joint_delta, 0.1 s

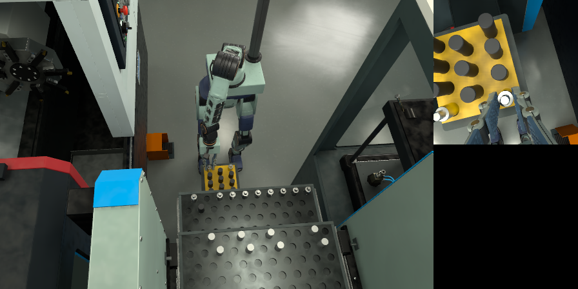R joints 17 43 -9 132 -50 -14 30, 404 -148 68, 26 -2 -97, -5 -100 0, 24. Torso joints 454. Base. Camera 1144 -276 1723, -46 10 -88, 13 99 4

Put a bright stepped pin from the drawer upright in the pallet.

R493508493498507492496490 B500500500
